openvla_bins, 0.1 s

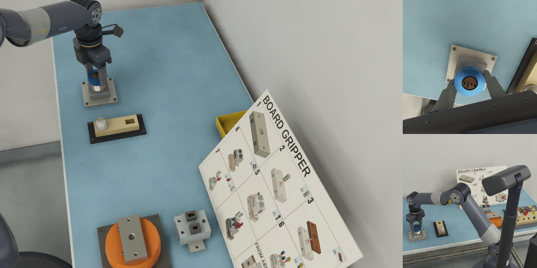R -315 -174 1198, -6 64 76, 74 54 -40, 53. Camera 892, 7 -65 -76

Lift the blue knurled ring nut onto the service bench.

130 121 121 128 129 129 101
